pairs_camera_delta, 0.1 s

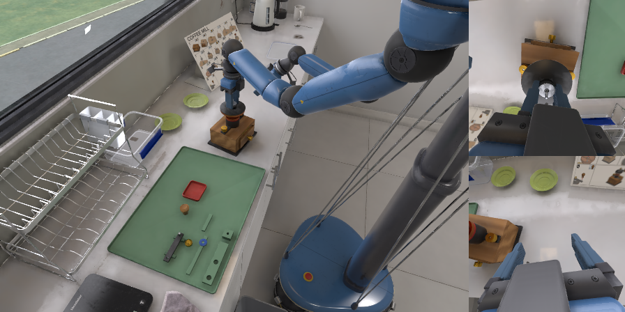R 114 -323 1345, -65 43 63, 20 -70 69, 94. L -7 -216 1181, -1 70 72, -56 59 -58, 30. Base. Camera 1737, 1 -70 -71

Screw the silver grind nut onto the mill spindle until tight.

R: position x=+0 y=+0 z=+0 | L: position x=+0 y=+0 z=+0 rotation rx=+0.0 ry=-0.1 rz=+0.0 grip=+13
